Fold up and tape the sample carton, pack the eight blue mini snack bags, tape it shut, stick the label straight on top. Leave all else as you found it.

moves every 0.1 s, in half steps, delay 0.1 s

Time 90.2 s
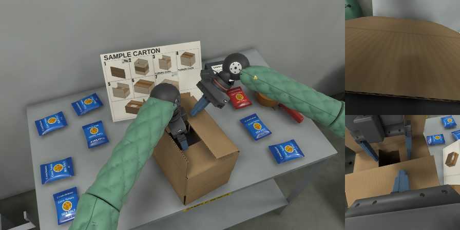C552 R520712411439569462447500585000e664692369 L510718394519598509459499591108e458664269

R501516496
R499514497
R499512497
R501510496
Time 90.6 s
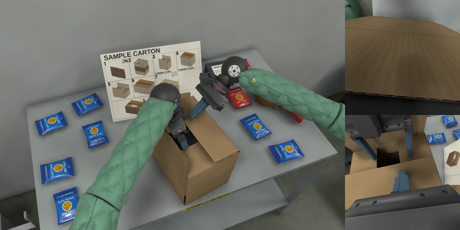C552 R519715411439569462447500585000e664693369 L510718394519598510459499591108e458664269

hold
hold
hold
R501504498
R501506498
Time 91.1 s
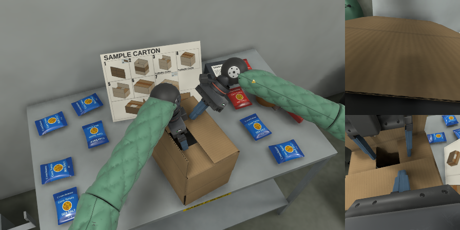C552 R519715411439569462447500585000e664694369 L510718394519598509459499591108e458664269

R501506498
R501506498
hold
R502506497
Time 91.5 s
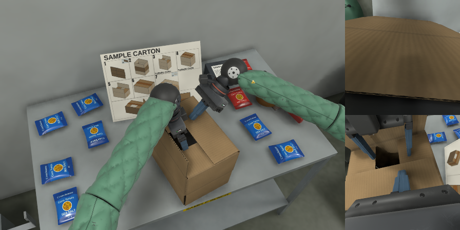C552 R519716411438569462447500585000e664694368 L510718394519598510459499591108e458664269

R503506499
R503508499
hold
hold
R501510498
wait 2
L501488498
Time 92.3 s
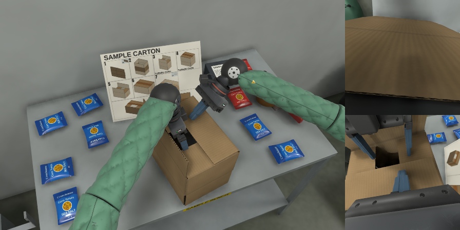C552 R519716411438569462447499585000e664694368 L510718394519598510459499591108e458664269

L499478497
L496466495
L493456495
L491444496
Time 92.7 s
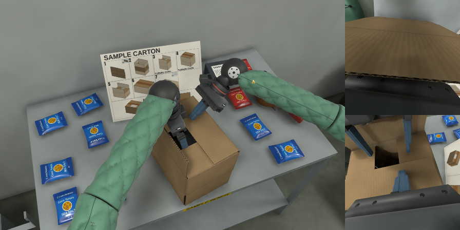C552 R519716411438569462447500585000e664694368 L509713393519598509459499591108e457662269

L491434496e509476508
L490430493e509474508
L490430493e509476508
L490434493e510480510
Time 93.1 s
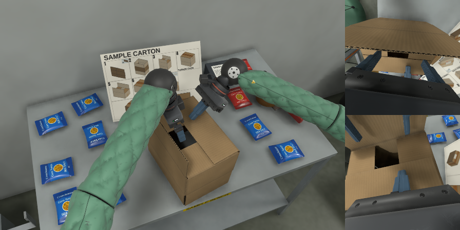C552 R519716411438569462447499585000e664694368 L506700392519598510459499591108e457656267

L490434493e510480510
L490434490501496498500e507482505
L489432488505492496485
L489446480509484494500
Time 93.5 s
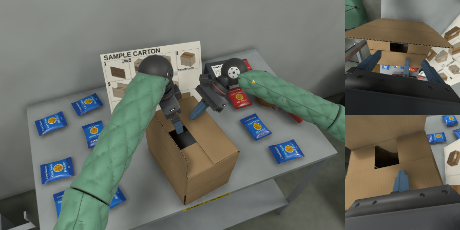C552 R519716411438569462447499585000e664695368 L504687391520597512457498590108e456651265

L491460477511476491473
L491476477513472487500
L492488480513472487488
L494496481513472487500
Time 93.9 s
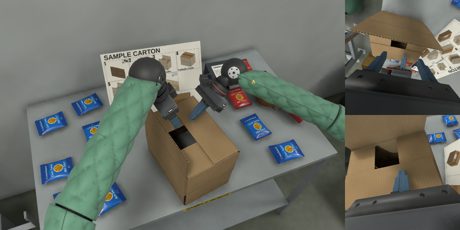C552 R519716411438569462447499585000e664695368 L501681386524594524441494580069e450652255

L496496481515472489488e477516463
L495496482515472489500
L495494482513474487488
L495496482513474487500
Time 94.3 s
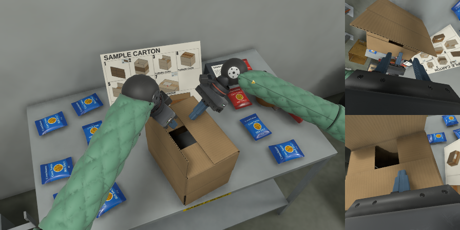C552 R519716411438569462447499585000e664695368 L500681383525589538425493566045e444654245

L494496481515474489488
L492494480515472489500
L492494480513472487488
L494494481513472487500
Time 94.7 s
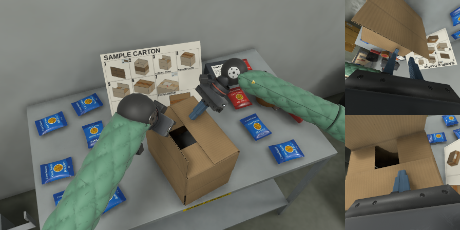C552 R519716411438569462447499585000e664695368 L498681379524582552413494550021e440657235

L492496480513472487488e486512464
L493498478515472489500e488510465
L493504478514474490491e488514465
L493520478512476489500
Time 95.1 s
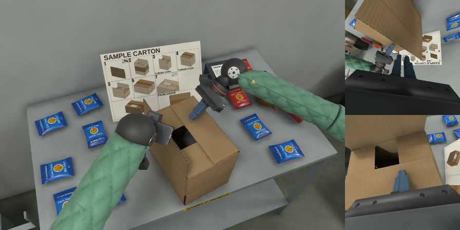C552 R519716411438569462447499585000e664694368 L496681375518574564405497531000e436659225

L496532481511480491500
L503552485506488495500
L507558490
L510556492
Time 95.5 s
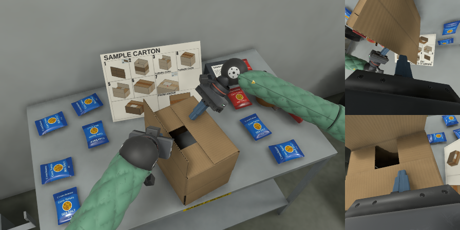C552 R519716411438569462447500585000e664694368 L495691373515570569402500521000e435664219

L509546494e501518506
L508534496
L505522496
L504510498
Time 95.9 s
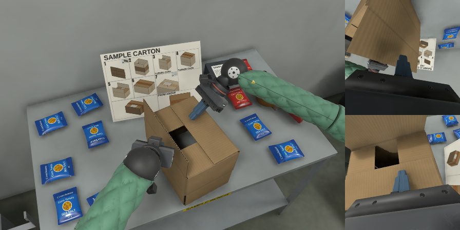C552 R519716411438569462447500585000e664695368 L496699372515570569402500521000e434667218

hold
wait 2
L504496501
L511498502
L514498505
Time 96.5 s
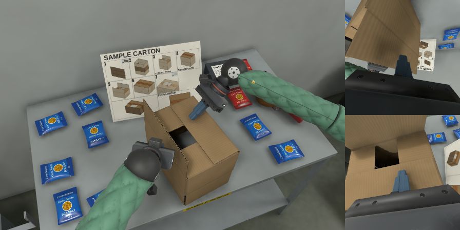C552 R519716411438569462447499585000e664695368 L496699372515570569402500522000e434667219

L515498506
L513496506
L513496506
L514496505
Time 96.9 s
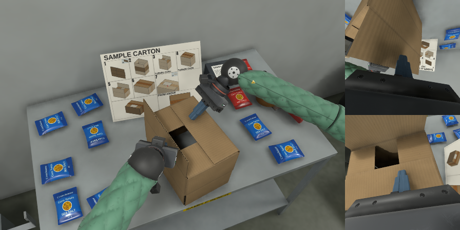C552 R519716411438569462447500585000e664695368 L499699373516570569402500522000e435667221

L514496505
L513496506
L513496506
L513494506
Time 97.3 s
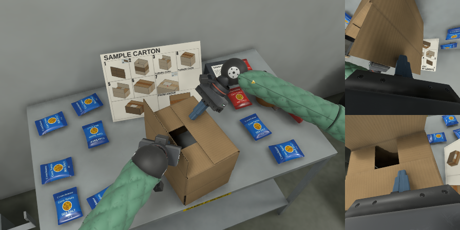C552 R519716411438569462447500585000e664695368 L501699375515570569402500522000e435667223

L514494505
L514494505
L514496505
L514496505
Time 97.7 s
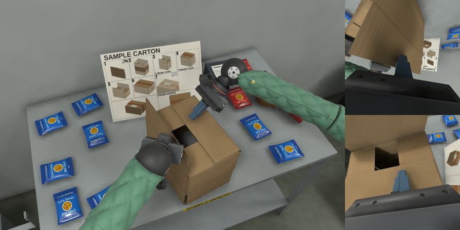C552 R519716411438569462447500585000e664694368 L503699376515570569402500521000e436667225

L513496506
L514496507
L514496507
L514498507e507498522
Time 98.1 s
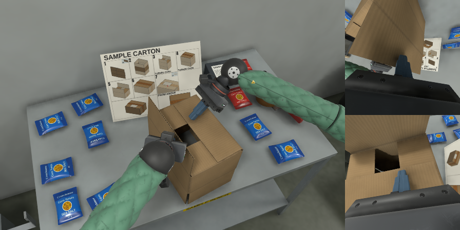C552 R519716411438569462447500585000e664695368 L505699377515571569402500522000e437667227

L514498507
L514498507
L514500507
L513500506
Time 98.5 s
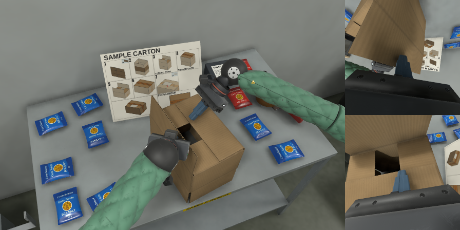C552 R519716411438569462447500585000e664694368 L507699379515570569402500522000e437666230

L513500506
L513502506
L513502506
L513504506
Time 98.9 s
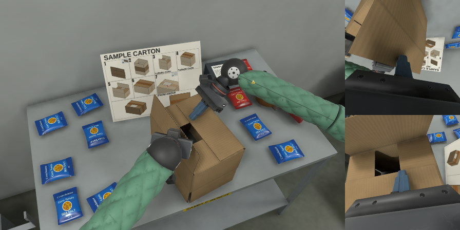C552 R519716411438569462447500585000e664694368 L509699380515570569402500522000e438666231

L514504507
L514506507
L514506507
L514508507
